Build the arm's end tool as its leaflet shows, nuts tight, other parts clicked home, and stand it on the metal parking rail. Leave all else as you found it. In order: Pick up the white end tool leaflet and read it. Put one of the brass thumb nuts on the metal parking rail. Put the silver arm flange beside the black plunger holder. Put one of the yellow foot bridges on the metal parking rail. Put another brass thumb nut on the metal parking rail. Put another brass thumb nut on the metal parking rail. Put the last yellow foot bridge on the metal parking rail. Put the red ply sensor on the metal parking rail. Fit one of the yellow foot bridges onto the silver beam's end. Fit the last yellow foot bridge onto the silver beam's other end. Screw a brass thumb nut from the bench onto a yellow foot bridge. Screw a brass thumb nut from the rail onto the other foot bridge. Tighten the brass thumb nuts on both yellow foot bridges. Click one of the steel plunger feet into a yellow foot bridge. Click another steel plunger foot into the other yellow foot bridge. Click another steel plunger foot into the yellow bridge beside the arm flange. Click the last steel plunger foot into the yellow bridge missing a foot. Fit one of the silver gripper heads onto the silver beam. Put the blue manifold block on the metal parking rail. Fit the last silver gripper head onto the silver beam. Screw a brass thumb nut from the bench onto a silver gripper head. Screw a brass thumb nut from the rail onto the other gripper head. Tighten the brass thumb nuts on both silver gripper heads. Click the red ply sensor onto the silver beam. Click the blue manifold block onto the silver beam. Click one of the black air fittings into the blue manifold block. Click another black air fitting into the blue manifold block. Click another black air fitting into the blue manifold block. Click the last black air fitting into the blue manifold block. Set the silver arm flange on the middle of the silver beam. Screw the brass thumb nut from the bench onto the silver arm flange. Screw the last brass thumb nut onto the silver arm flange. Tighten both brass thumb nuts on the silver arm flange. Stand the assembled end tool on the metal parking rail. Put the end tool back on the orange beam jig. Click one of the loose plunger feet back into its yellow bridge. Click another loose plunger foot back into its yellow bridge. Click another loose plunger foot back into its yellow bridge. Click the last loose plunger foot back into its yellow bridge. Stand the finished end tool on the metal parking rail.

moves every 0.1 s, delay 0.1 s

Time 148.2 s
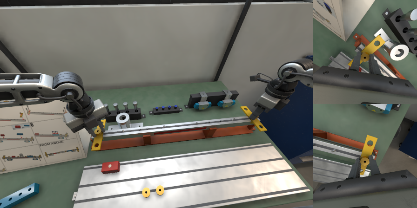C546 R605604335501600500586500552025e627532269 L446604315500600500584500554023e389528278 E493546

R500500500500557500500e500497500 L500500500500558500500e500498499
R500500500500557500500 L500500500500558500500
R500500500500557500500 L500500500500558500500
R500500500500557500500 L500500500500554500500e502497501
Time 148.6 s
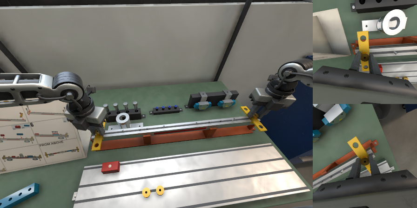C546 R605604335500600500596500470025e627532269 L446604315500600500596500472023e389528278 E493546

R500500500500557500500e500500498 L500500500500534500500
R500500500500557500500
R500500500500558500500 L500500500500502500500
R500500500500558500500
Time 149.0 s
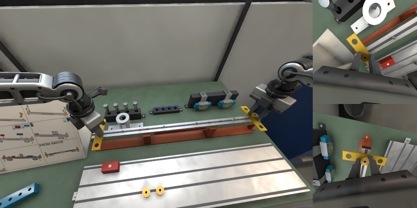C546 R605604335500600500542499409025e627532269 L447604315500600500577500436023e389526278 E493546

R500500500500557500500
R500501500500557500500
R500501500500557500500
R500501500500553500500e500497500 Le500500499
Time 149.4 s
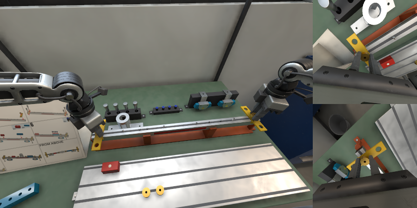C546 R605604335500600500459500409025e627533269 L447604315500600500577500436023e389526278 E493546

R500501500500534500500
R500500500500513500500
hold
hold
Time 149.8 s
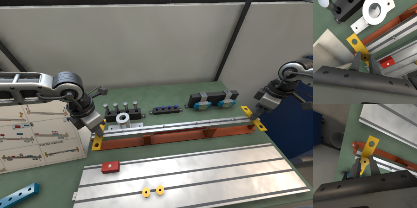C546 R605604335500600500426500432025e627532269 L446604315500600500577500436023e389526278 E493546

R500500500500500500514 L500500501500500500515
R500500500500500500508 L500500501500500500510
L500500500
hold
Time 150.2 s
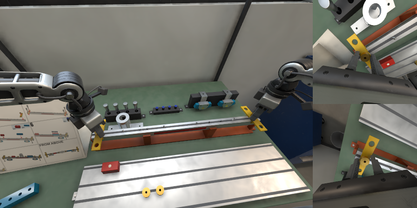C546 R605604335500600500426500432033e627532269 L446604316500600500577500436033e389526278 E493546

R500500500500496500500 L500500500500496500500
R500500500500476500500 L500500500500476500500
R500500500500455500500 L500500500500455500500
R500500500500445500500 L500500500500445500500
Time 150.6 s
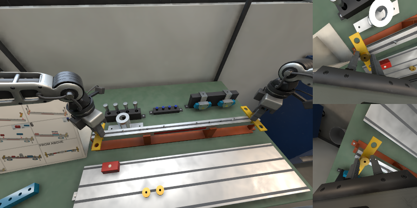C546 R605604335500600500444500417033e627532269 L446604316500600500590500456033e389527278 E493546

R500500500500443500500 L500500500500443500500
R500500500500443500500 L500500500500442500500
R500500500500443500500 L500500500500442500500e500500500
R500500500500443500500 L500500500500442499500
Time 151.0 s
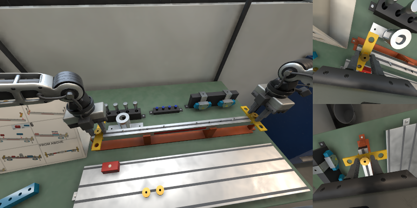C546 R605604335500600500524500403033e627532269 L446604316500600500593500538033e389528278 E493546

R500500500500443500500e500497500 L500500500500442500500e500501498
R500500500500443500500 L500500500500442500500
R500500501501443500500 L500500500500443500500e500499500
R500501500500443500500 L500500500500443500500
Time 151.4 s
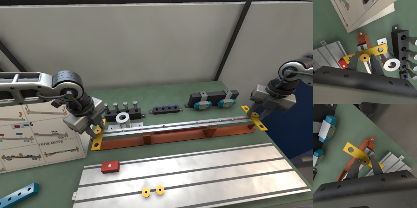C546 R605603335500600500589499454033e627531269 L446603316500600500532500595033e389528278 E493546

R500500500500443500500 L500500500500442500500
R500500500500443500500 L500501500500442500500
R500500500500443500500 L500500500500442500500e499500499
R500500500500443500500 L500500500500442500500
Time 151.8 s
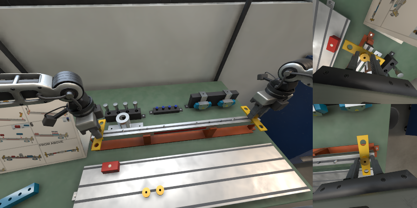C546 R605604335500600500594500535033e627532269 L446604315500600500450500587033e388529277 E493546

R500500500500443500500e500499499 L501500500500443500500
R500500500500443500500 L500500500500443500500
R500500500500443500500 L500500500500446500500
R500500500500443500500 L500500500500466500500
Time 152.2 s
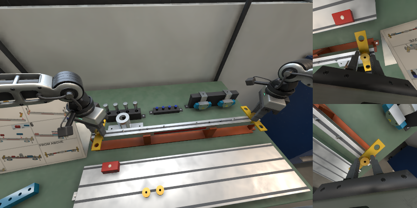C546 R605604335500600500536500593033e627532269 L446604316500600500402500520033e388529277 E493546

R500500500500443500500 L500500500500487500500
R500500500500443500500
R500500500500443500500
R501500500500443500500
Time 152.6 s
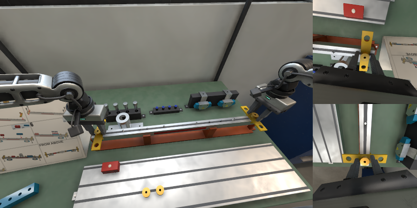C546 R605604335500600500454500589033e627532268 L446604316500600500400500499033e388530277 E493546

R501500500500443500500
R500500499500443500500
R500500500500447499500
R500500500500466499500
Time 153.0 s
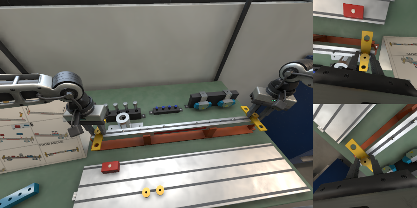C546 R605604335499600500403499526033e627533268 L446604316500600500400500500033e388530277 E493546

R499500500500487500500
hold
R500500500
R500500500500500500467 L500500500500500500467
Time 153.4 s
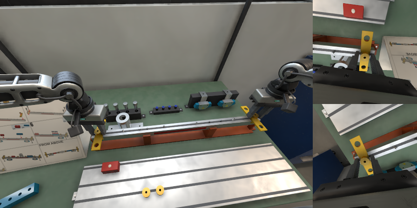C546 R605604335500600500400500505033e627533268 L446604316500600500400500500033e388530277 E493546

hold
hold
hold
R500500500500504500500 L500500500500504500500
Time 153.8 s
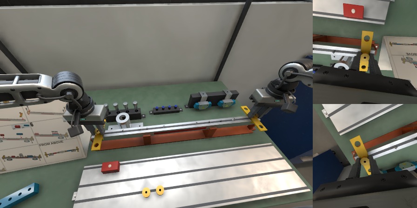C546 R605604335500600501400500505025e627533268 L446604316500600500400500500024e388530277 E493546

R500500500500524500500 L500500500500524500500
R500500500500545500500 L500500500500545500500
R500500500500555500500 L500500500500556500500
R500500500500557500500 L500500500500558500500e501497501
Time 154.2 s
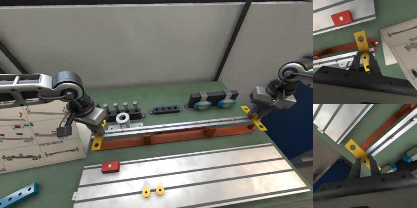C546 R605604335500600501412500547025e627533268 L447604316500600500410500543024e388530277 E493546

R500500500500557500500 L500500500500558500500
R500500500500557500500 L500500500500558500500
R500500500500557501500 L500500500500558500500
R500500500500557501500 L500500500500558500500e500498500
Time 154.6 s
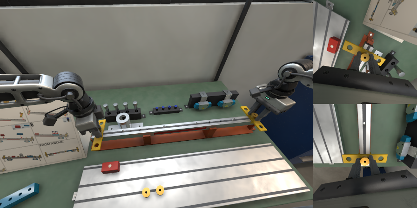C546 R605604335500600500477500597025e627534268 L447604315500600500473500596023e388530278 E493546

R500500500500557500500 L500500500500558500500
R500500500500557500500 L500500500500558500500e500497500
R500500500500557500500e501498501 L500500500500558500500
R500500500500557500500 L500500500500558500500
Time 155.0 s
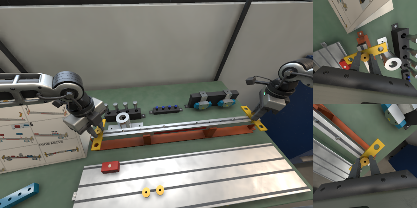C546 R605604335500600500557500582025e627534268 L447604315500600500555500583023e389529278 E493546

R500500500500558500500 L500500500500558500500
R500500500500558500500 L500500500500558500500
R500501500500557500500 L500500500500558500500e500497500
R500501500500557500500 L500500500500558500500
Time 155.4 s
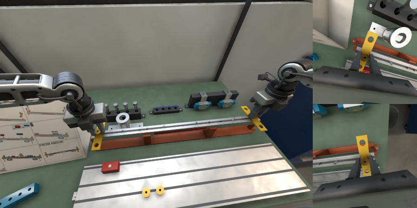C546 R605604335500600500598500522025e627534268 L446604315500600500597500524023e389529278 E493546

R500501500500557500500 L500500500500558500500
R500501500500557500500 L500500501500554500500
R500501500500557500500 L500500501500534500500
R500501500500557500500e501498500
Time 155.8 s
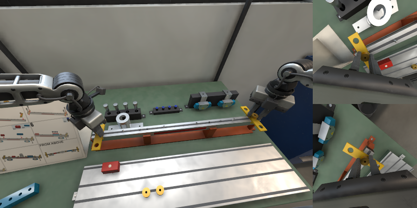C546 R605604335500600500581500442025e627534268 L446604316500600500583500444023e389528278 E493546

R500501500500557500500 L500500500500502500500
R500501500500557500500
R500501500500557500500
R500501500500557500500
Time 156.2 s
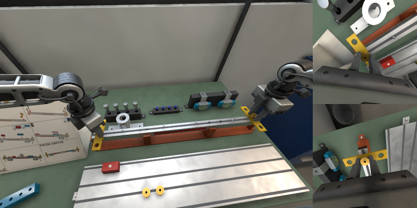C546 R605605335500600500501500400025e627534268 L446605316500600500576500435023e389529278 E493546

R500501500500558500500
R500501500500554500500
R500501500500534500500
hold
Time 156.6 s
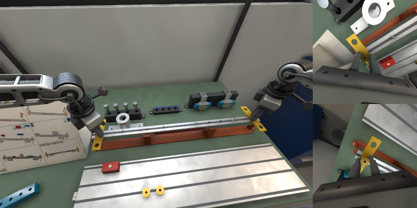C546 R605605335500600500429500429025e627535268 L446605316500600500576500435023e389529278 E493546

hold
R500501500500500500500
hold
R500501500500500500515 L500500500500500500515
R500501500500499500508 L500500500500500500510
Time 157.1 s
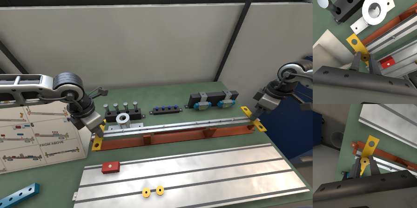C546 R605605335500600500426500433025e627535268 L446605316500600500576500435024e389529278 E493546

hold
hold
R500499500500496500500 L500500500500496500500
R500499500500477500500 L500500500500476500500
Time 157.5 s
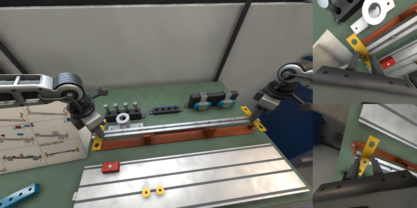C546 R605605335500600500427500432033e627535268 L446605316500600500576500436033e389529278 E493546

R500500500500456500500 L500500500500455500500
R500500500500445500500 L500500500500445500500
R500500500500443500500 L500500500500443500500e500500500
R500500500500443500500 L500500500500442500500
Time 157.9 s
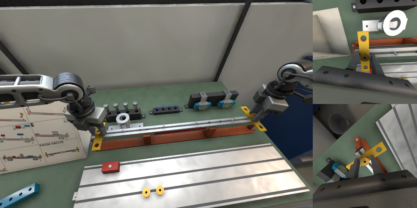C546 R605605335500600500482500402033e627535268 L446605315500600500600500495033e389530277 E493546

R500500500500443500500 L500500500500442500500
R500500500500443500500 L500500500500442500500
R500500500500443500500 L500500500500442500500e500501500
R500500500500443500500 L500500500500443500500
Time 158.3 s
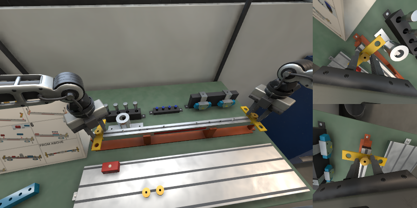C546 R605605335500600499561499421033e627535268 L447604316500600500569500572033e388530278 E493546

R500500500500443500500 L500500500500443500500
R500500500500442500500 L500501500500442500500e500500500
R500500500500442500500 L500500500500442500500
R501500500500443500500 L500500500501442500500
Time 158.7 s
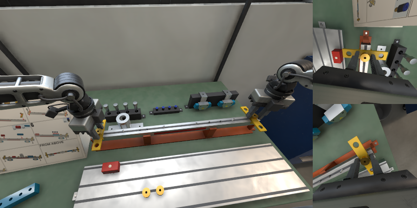C546 R605605335501600500600499494033e627535268 L446605315500600500492500600033e388531277 E493546

R501500500500443501500 L500500500501442500500
R500500500500443501500e501498500 L500500500500443500500e500500500
R500500500500443500500 L500500500500443500500
R500500501500443500500 L500500500500442500500
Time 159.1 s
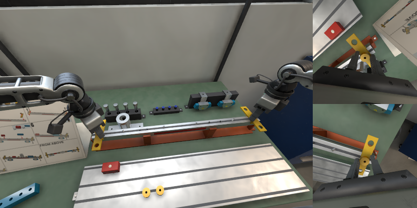C546 R605605335500600500571500571033e627535268 L446605316500600500420500560033e388532277 E493546

R500500500500443500500 L500500500500446500500
R500500500500443500500 L500500500500466500500
R500500500500443500500 L500500500500487500500
R500500500500443500500
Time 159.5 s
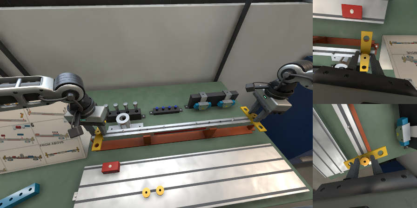C546 R605605335500600500494500600033e627535268 L447605316500600500400500501033e388533277 E493546

R500500500500443500500
R500500500500443500500e501497501
R500500500500443500500
R500500500500443500500
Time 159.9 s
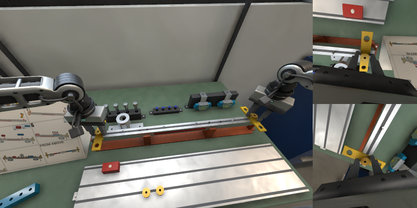C546 R605605335500600500422500562033e627535268 L446605315500600500400500501033e388533277 E493546

R500501500500447500500
R500500500500466500500
hold
hold
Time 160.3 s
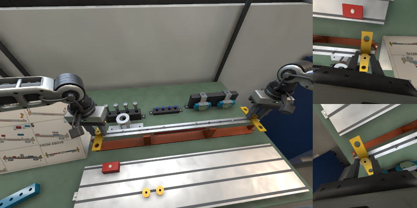C546 R605605335500600500400500506033e627535268 L446605315500600500400500501033e388533277 E493546

R500500500500500500500
hold
hold
R500500500500500500467 L500500500500500500467
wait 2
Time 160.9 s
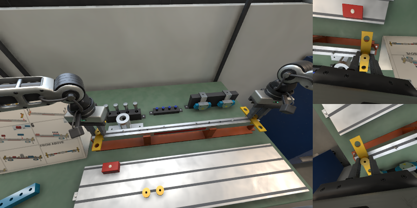C546 R605605335500600500400500505025e627535268 L446605315500600500400500501024e388533277 E493546

hold
R500500500500504500500 L500500500500504500500
R500500500500524500500 L500500500500524500500
R500500500500545500500 L500500500500545500500e500496501
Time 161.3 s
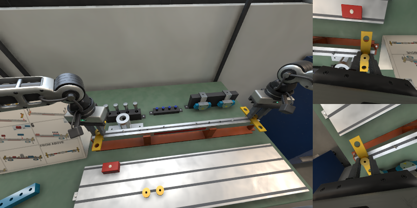C546 R605605335500600500401500511025e627535268 L446605315500600500400500507024e388533277 E493546

R500500500500555500500 L500500500500555500500
R500500500500557500500 L500500500500557500500
R500500500500557500500 L500500500500558500500
R500500500500557500500e501501500 L500500500500558500500e500497500
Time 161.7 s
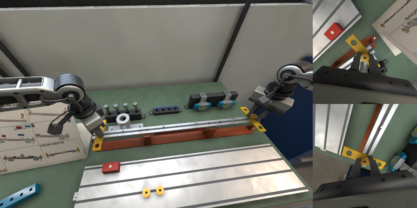C546 R605606335500600500439500579025e627536268 L446605316500600500436500577024e388532277 E493546

R500500500500557500500 L500500500500558500500
R500500500500557500500 L500500500500558500500
R500500500500557500500 L500500500500558500500
R500500500500557500500 L500500500500557500500e501496501
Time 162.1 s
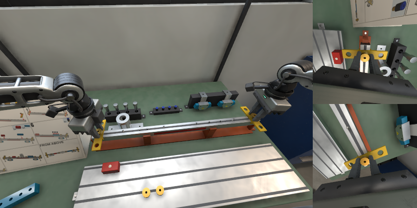C546 R605605335500600500518500598025e627535268 L446605316500600500516500599024e388531277 E493546

R500500500500557500500 L500500500500557500500
R500500500500557500500 L500500500500558500500
R500500500500558500500 L500500500500558500500
R500500500500558500500 L500500500500558500500
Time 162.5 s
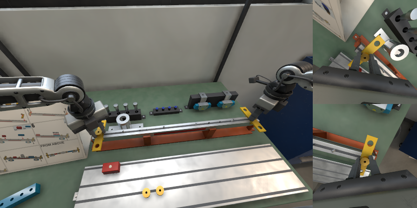C546 R605606335500600500580500561025e627536268 L446606316500600500579500562023e388531277 E493546

R500500500500557500500 L500500500500558500500e500496500
R500500500500557500500 L500500500500558500500
R500500500500557500500 L500500500500557500500
R500500500500557500500 L500500500500553500500
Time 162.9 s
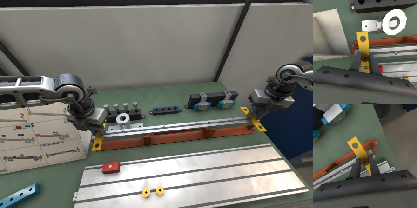C546 R605606335500600500595500470025e627536268 L446605316500600500596500471023e389530278 E493546

R500500500500557500500 L500500500500534500500
R500500500500557500500 L500500500500513500500
R500500500500557500500
R500500500500557500500
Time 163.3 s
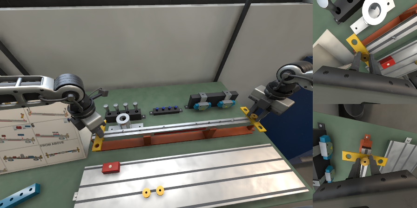C546 R605606335500600500541500409025e627536268 L447605316500600500576500435023e389530278 E493546

R500500500500557500500
R500500500500557500500
R500501500500558500500
R500501500500554500500
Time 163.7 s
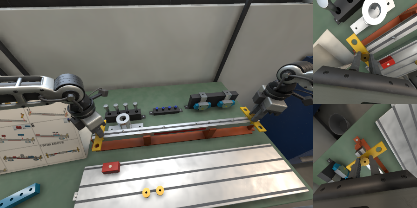C546 R605606335500600500460500409025e627537268 L447605316500600500576500435023e389530278 E493546

R500500500500534500500
Re501496502
R500500500500502500500
hold
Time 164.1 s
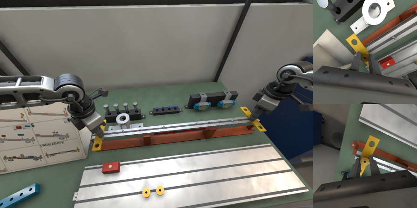C546 R605606335500600500427500432025e627536268 L447605316500600500576500436023e389530278 E493546

hold
R500500500500500500514 L500500500500500500515
R500500500500500500508 L500500500500500500510
hold
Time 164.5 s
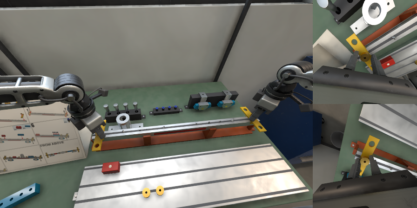C546 R605606335500600500426500432038e627536268 L447605316500600500576500436036e389530278 E493546

hold
R500500500500496500500 L500500500500496500500
R500500500500476500500 L500500500500477500500e500498500
R500500500500455500500 L500500500500455500500
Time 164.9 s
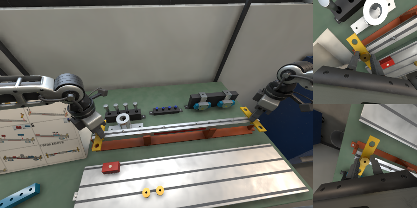C546 R605606335500600500428500431033e627536268 L447605316500600500578500437033e389530278 E493546

R500500500500444500500 L500500500500445500500
R500500500500442500500 L500500500500443500500
R500500500500442500500 L500500500500442500500e500499500
R500500500500442500500e500497501 L500500500500442500500e501497500
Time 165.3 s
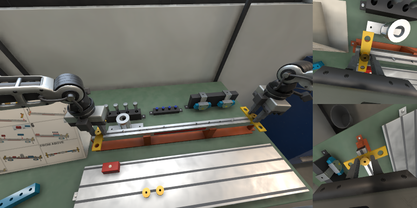C546 R605605335500600500504500400033e627536268 L446605316500600500599500516033e388530277 E493546

R500500500500442500500 L500500500500442500500
R500500500500442500500 L500500500500442500500
R500501500500442500500 L500500500500442500500
R500500500501442500500 L500500500500443500500
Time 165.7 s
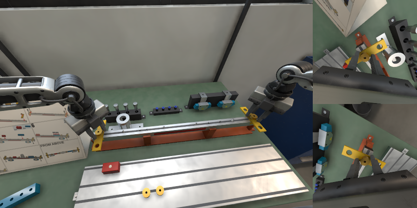C546 R605606335500600499578500438033e627536268 L447606316500600500552500585033e389531278 E493546

R500500500501442500500 L500500500500443500500e499500499
R500500500500443500500 L500500500500442500500
R500500500500443500500 L500500500500442500500
R500500500500442500500 L500501500500442500500e500501499
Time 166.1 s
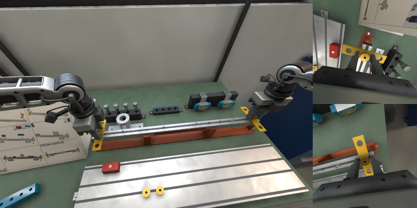C546 R605606335500600500598500518033e627536268 L447605316500600500471500596033e388531278 E493546

R500500500500442500500 L500500500500442500500
R500500500500442500500 L500499500500443500500
R500500500500442500500 L500500500500443500500
R500500500500442500500 L500500500500446500500e500500500
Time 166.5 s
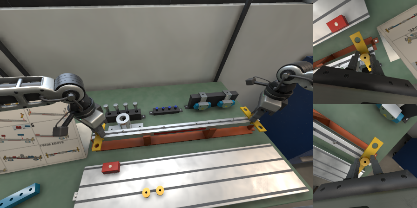C546 R605606335500600500551500586033e627536268 L446605316500600500409500541033e388532277 E493546

R500500500500442500500 L500500500500466500500
R500500500500442500500 L500500500500487500500
R500500500500442500500
R500500500500442500500
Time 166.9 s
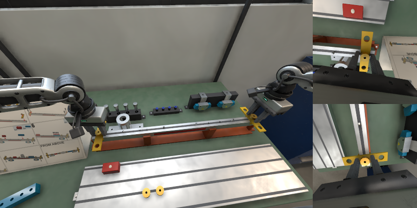C546 R605606335500600500468500595033e627536268 L446606316500600500400500500033e388533277 E493546

R501500500500442500500
R501500500500443500500
R500500500500443500500
R500500500500446500500
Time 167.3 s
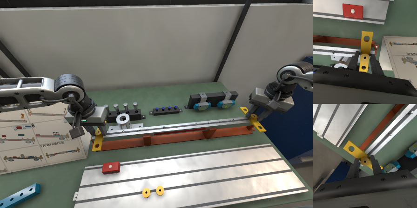C546 R605606335500600500408500539033e627536268 L446606315500600500400500501033e388533277 E493546

R500500500500465500500
hold
hold
hold
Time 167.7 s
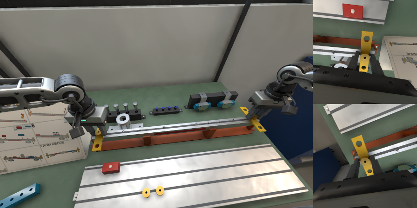C546 R605606335499600500400499498033e627537268 L446606316500600500400500501033e388533277 E493546

R499500500500500500467 L500500500500500500467
hold
R500500500
hold
